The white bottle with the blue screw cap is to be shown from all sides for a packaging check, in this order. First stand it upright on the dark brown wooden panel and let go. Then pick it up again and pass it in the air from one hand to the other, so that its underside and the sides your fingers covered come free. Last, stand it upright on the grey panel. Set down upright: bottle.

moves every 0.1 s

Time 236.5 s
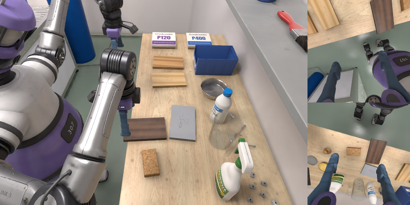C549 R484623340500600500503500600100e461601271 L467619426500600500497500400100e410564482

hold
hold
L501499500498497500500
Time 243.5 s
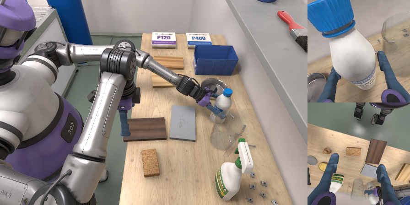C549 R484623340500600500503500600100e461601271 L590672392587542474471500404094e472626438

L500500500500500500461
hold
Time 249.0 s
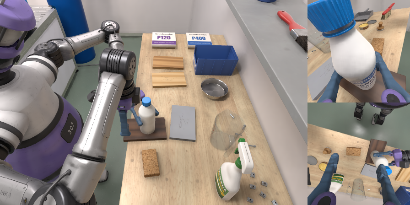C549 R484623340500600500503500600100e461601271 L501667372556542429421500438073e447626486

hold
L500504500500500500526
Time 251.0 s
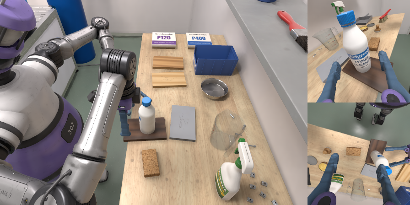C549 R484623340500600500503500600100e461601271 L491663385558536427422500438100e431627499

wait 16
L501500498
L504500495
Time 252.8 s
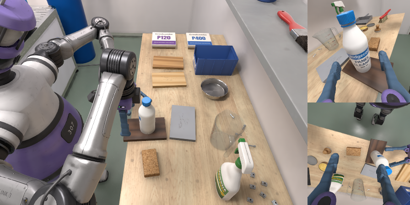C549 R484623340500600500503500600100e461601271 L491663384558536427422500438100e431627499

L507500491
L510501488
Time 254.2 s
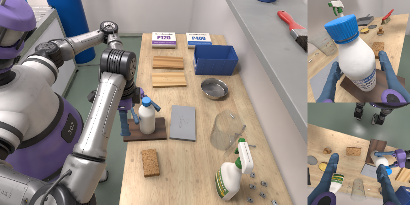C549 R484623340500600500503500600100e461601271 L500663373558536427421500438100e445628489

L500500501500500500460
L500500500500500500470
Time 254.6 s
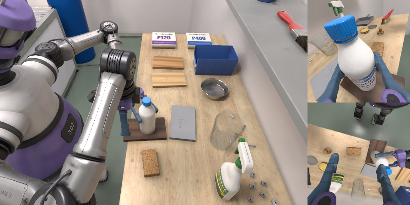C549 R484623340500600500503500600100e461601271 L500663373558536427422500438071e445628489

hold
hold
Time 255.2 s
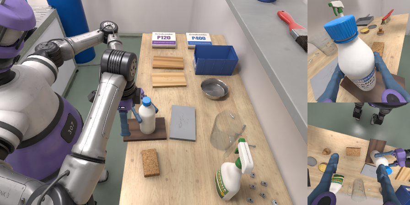C549 R484623340499600502506498600100e460600269 L500663373558536427422500438071e445628489

R502506504507508503500 L500494500
R503507504509511504500 L501492500
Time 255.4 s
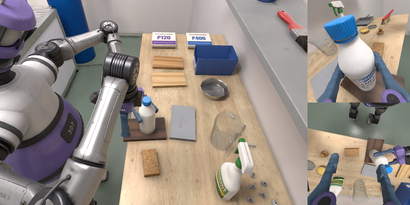C549 R485624341497600507512493599100e460602268 L500662373558536427422500438071e445627489

R503508505511513505500 L501490500
R503509505511513505500 L501488500
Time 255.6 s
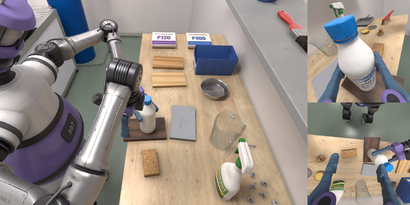C549 R486626342495599516522486596100e460605266 L501660373558536427422500438071e445626489

R503508506511513505500 L502487500
R504508506511513505500 L504486500
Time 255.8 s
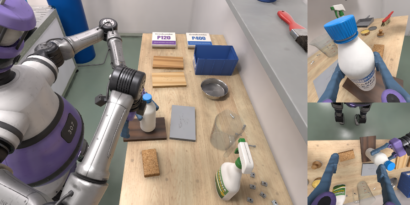C549 R486628343493597524532479592100e460608263 L501657373558536427422500438071e445624489

R504509505511513505500 L506487499
R504509505511513505500 L507488499
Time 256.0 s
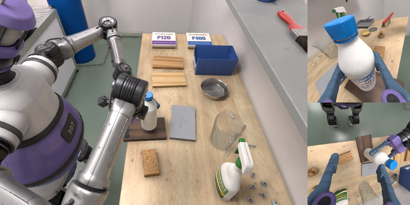C549 R487630344492594533542473587100e459612261 L502655373558536427422500438071e445621488

R504508505512513504500 L509488499
R504508505512513504500 L511488499
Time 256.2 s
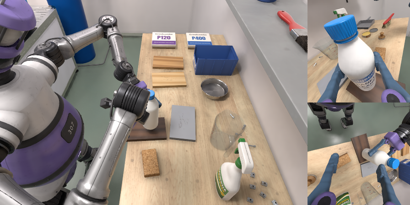C549 R488632345493590542552467579100e458615258 L504652373558536427421500438071e446619488

R504508505511513505500 L512489499
R505508506511513505500 L513490500
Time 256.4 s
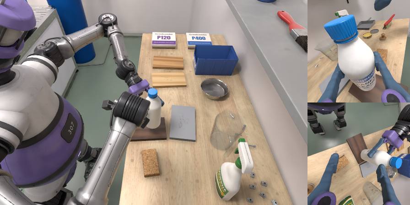C549 R489634346494586550560463571100e457619255 L507650372558536427421500438071e447617487

R505508505511513505500 L513490500e503487496
R504508505511513505500 L513490500e503485495
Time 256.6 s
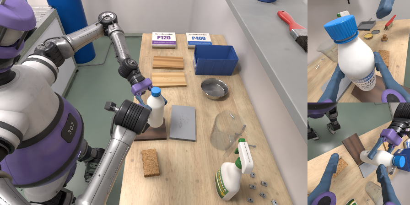C549 R491635348497582558569460561100e455623253 L510648372558536427421500438071e448614486

R504508505511513505500 L512490499e504486493
R504508505511513505500 L513491499
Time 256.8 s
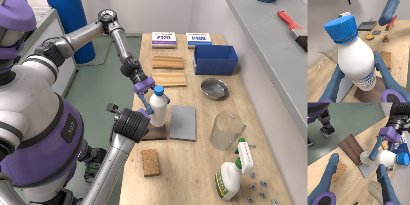C549 R492637349500577564576458550100e453626250 L513646372558536427421500438071e448611485

R504507505512514505500 L513491499
R505507505512514505500 L512491500
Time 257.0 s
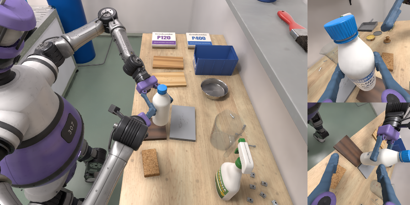C549 R492639350504571571582457538100e451630247 L516644372558536427421500438071e449608483

R505508505511513504500 L511491500
R505508504511513504500e489511489 L509492500
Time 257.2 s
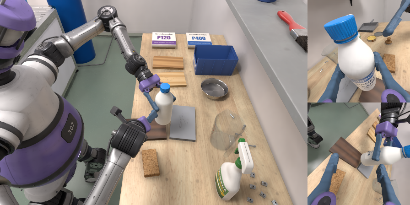C549 R494641351510565576587457526100e449633245 L518642372558536427421500438071e450606482

R505508505511513505500 L507494499
R505508504511513505500 L506495500
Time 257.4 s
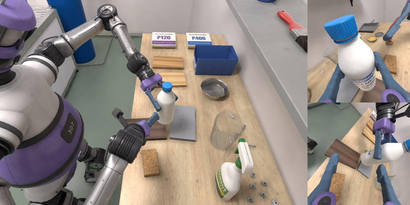C549 R495642352515558580590459513100e447635243 L520641372558536427421500438071e450604481

R505507505511513505500 L504497500
R505507504511513505500 L502497500
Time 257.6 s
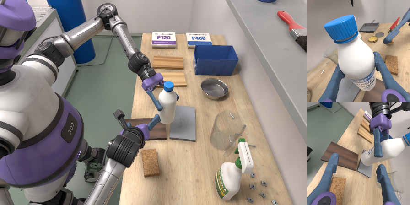C549 R496644353521552583593462501100e445638242 L521641372558536427421500438071e450603480

R505508504511513504500
R505508504511514504500
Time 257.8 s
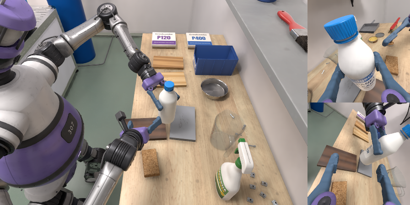C549 R497646354528546584593466488100e443640240 L521640372558536427421500438071e450602480

R505508504511514505500
R505508504511513505500
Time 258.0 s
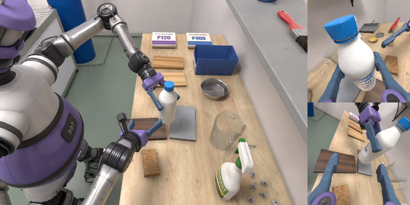C549 R498648355535540584592471475100e441643240 L521640372558536427421500438071e450602480

R505508504511513505500
R505508504511513505500 L500499500
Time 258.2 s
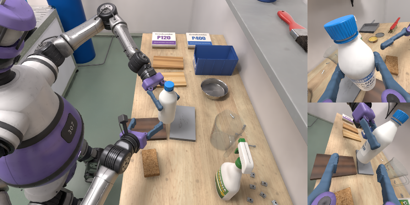C549 R500650356542535584590477464100e440646240 L521640372558536427421500438071e450602480

R505507504512513504500
R505507504512513504500
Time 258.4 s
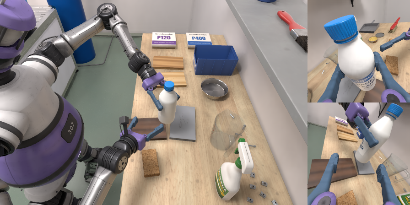C549 R501651357549529582587483454100e438653241 L521640372558536427422500438071e450602480

R505507503511513505500
R505507503509512504500
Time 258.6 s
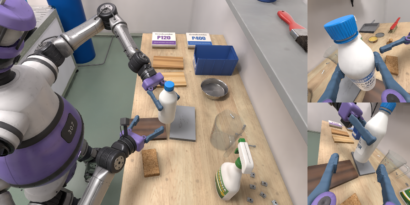C549 R502653357556524579583491444100e436661245 L521640372558536427422500438071e450602480

R504506502508510503500e491528514
R503504501506508503500
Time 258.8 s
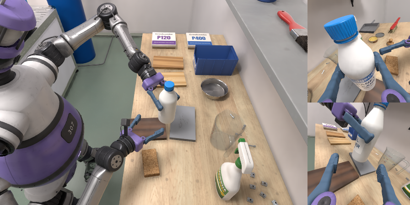C549 R503654358561521576578497438100e434667248 L521640372558536427422500438071e450602480

R502502500
R500501500501502500500
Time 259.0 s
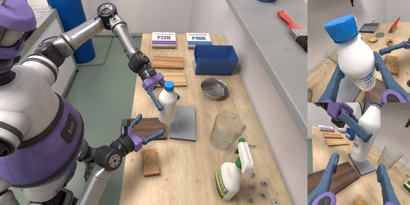C549 R503655358564520575576499435100e433670249 L521640372558536427422500438071e450602480

R500501500501501500500
hold
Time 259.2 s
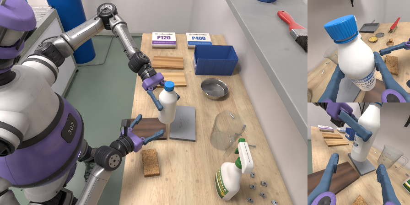C549 R503655358564519574576500434100e433671250 L521640372558536427422500438071e450602480

hold
hold
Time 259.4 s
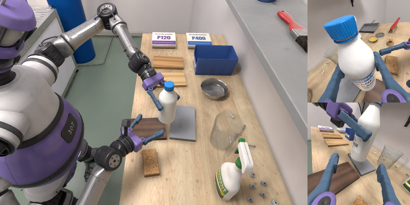C549 R503655358564519574576500434100e433671250 L521640372558536427422500438071e450602480

R500500501
R501500502
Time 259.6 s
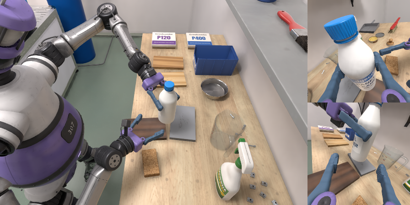C549 R503655358564519574576500435100e433671250 L521640372558536427422500438071e450602480

R503500503
R506499506
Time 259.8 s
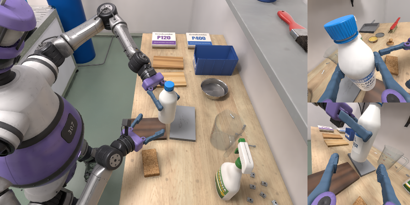C549 R504655359564519574576500435100e433671251 L521640372558536427422500438071e450602480

R510500509
R512500512
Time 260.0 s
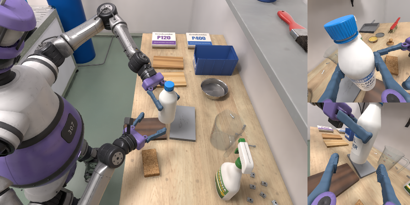C549 R506655361564519574576500435100e435671253 L521640372558536427422500438071e450602480

R514500514
R515500515
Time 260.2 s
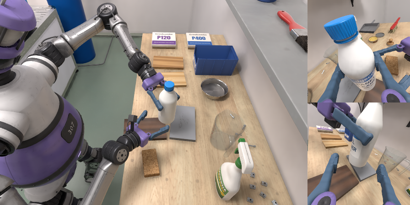C549 R509655364564519574576500435100e438671256 L521640372558536427422500438071e450602480

R515500515
R514500515
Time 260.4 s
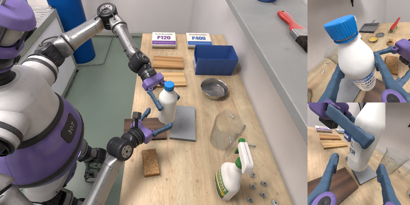C549 R513655367564519574576500435100e441671260 L521640372558536427422500438071e450602480

R514500516
R514500516
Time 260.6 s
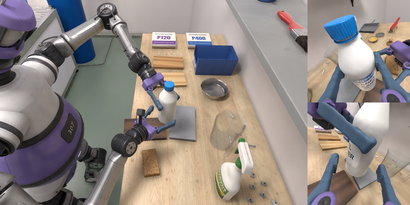C549 R516655371564519574576500435100e443671264 L521640372558536427422500438071e450602480

R513500515
R511500513e509496513
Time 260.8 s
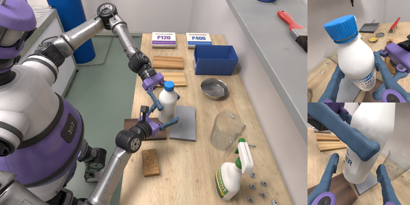C549 R519655374564519574576500435100e445671268 L521640372558536427422500438071e450602480

R509500510e507496510
R507499507e505497508
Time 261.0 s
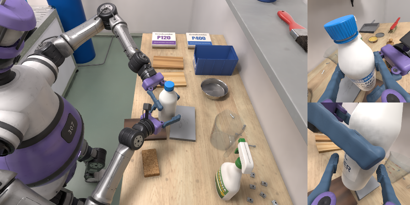C549 R521655376564519574576500435100e447670270 L521640372558536427422500438071e450602480

R504500505e503499505
Re502500502
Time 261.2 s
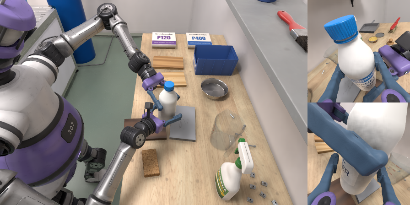C549 R522655378564519574576500435100e448669271 L521640372558536427422500438071e450602480

hold
hold
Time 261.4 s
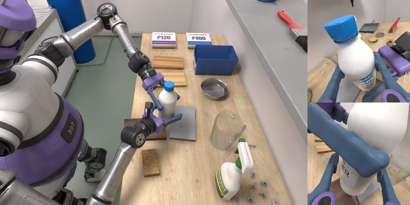C549 R522655378564519574576500435100e448669271 L521640372558536427422500438071e450602480

hold
R500500500500500500460
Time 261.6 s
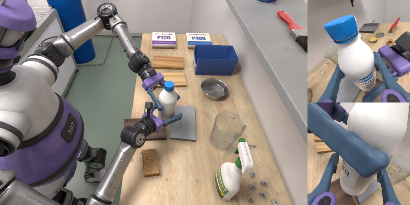C549 R522655378564519574576500435100e448669271 L521640372558536427422500438071e450602480

R500500500500500500460
R500500500500500500460
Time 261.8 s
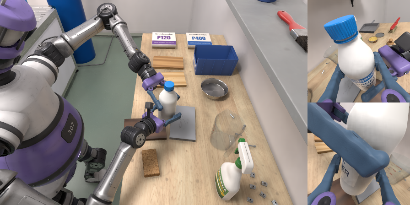C549 R522655378564519574576500435078e448669271 L521640372558536427422500438071e450602480

R500499500500500500477
hold
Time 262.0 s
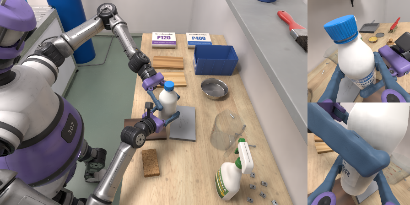C549 R522655378564519574576500435072e448669271 L521640372558536427422500438071e450602480

hold
hold
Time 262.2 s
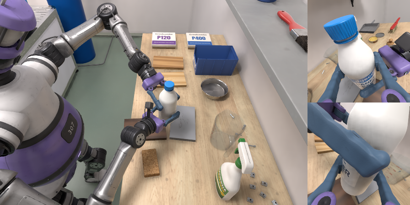C549 R522655378564519574576500435072e448669271 L521640372558536427421500438071e450602480

hold
L500501500500500500519
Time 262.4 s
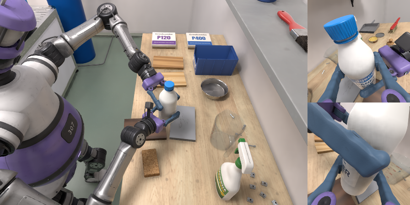C549 R522655378564519574576500435072e448669271 L521640372558536427421500438071e450602480

hold
hold
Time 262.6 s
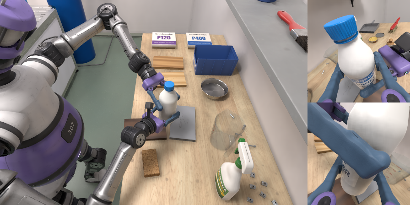C549 R523655378564519574576500434072e448669271 L522640371558536427421500438083e451603480

hold
hold
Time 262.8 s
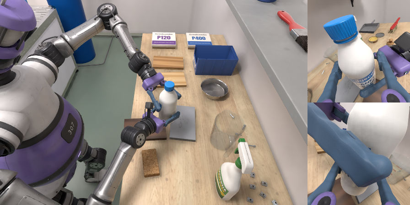C549 R523655378564519574576500434072e448669271 L522640371558536427421500438090e450603480

hold
L499500501
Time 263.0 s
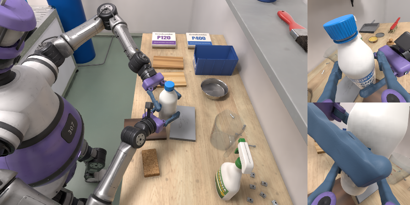C549 R523655378564519574576500434072e448669271 L522640372558536427421500438090e450603480

L498499502
L495498505
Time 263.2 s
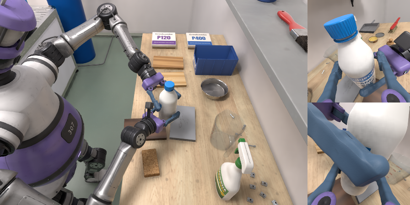C549 R523655378564519574576500435072e448669271 L521640372558536427422500438090e450602480

L492497510
L488496516
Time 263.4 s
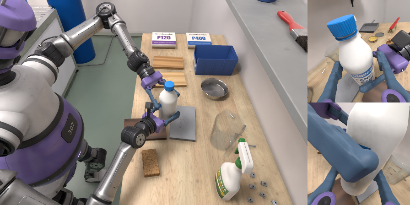C549 R523655378564519574576500435072e448669271 L520640374558536427422500438090e448602482

L484496521
L481496523
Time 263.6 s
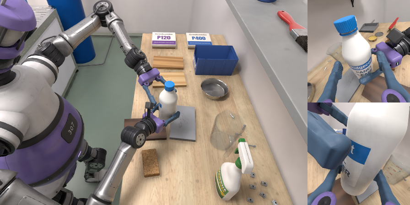C549 R523655378564519574576500435072e448669271 L516639379558536427422500438090e444601486

L480494524500500501500
L481493524501499502500
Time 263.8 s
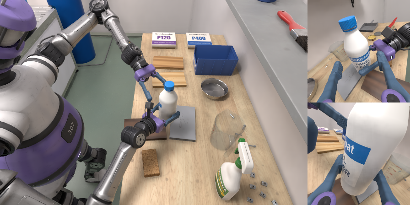C549 R523655378564519574576500435072e448669271 L512637384558536427422500438090e438599491

L481493524503498502500
L481493523503498502510
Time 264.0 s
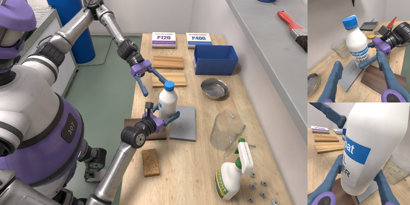C549 R523655378564519574576500435072e448669271 L508636390559538429423500437090e431595493

L481492523503497503500e470480508
L482492523504497504500e470490511
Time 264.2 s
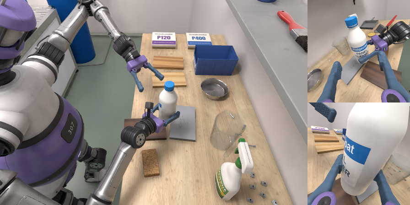C549 R523655378564519574576500435072e448669271 L504634395559541431424500435100e424591496

L483493523505497504500e472506515
L484495520504498503500e477518516
